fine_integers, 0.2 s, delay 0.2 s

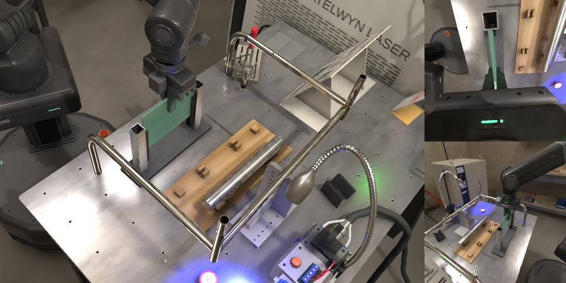R 407 302 176, -1 0 -100, 91 42 -1, 6. Camera 991 89 888, -51 30 -80, 40 91 8
40675,30207,17620,-16873,-26397,171,575

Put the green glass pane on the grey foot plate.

40648,30128,14008,-16874,-26399,149,0
